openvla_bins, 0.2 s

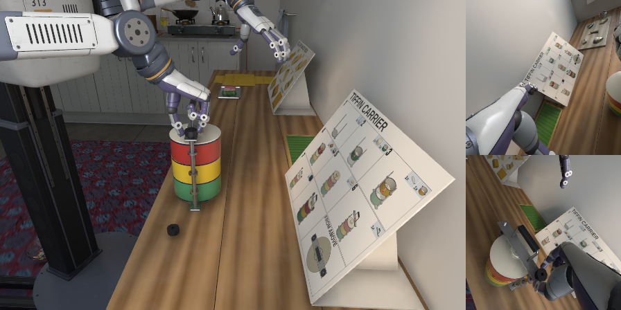R -90 -57 654, -1 88 47, 90 -19 39, 14, tips 17 26 125, 15 66 125, 6 45 69, -10 42 62, -22 40 56. L 61 -259 830, -1 88 47, -75 -32 58, 96, tips 15 35 108, 21 -128 108, 4 -128 109, -12 -129 106, -31 -124 85. Base. Camera 473, 1 -88 -47

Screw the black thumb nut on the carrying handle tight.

128 128 128 128 128 128 46 123 128 128 133 128 128 128 128 128 128 128 128 128 128 128 128 128 128 128 128 128 255 128 128 128 128 128 128 128 128 128 128 128 128 128 128 128 128 128 128
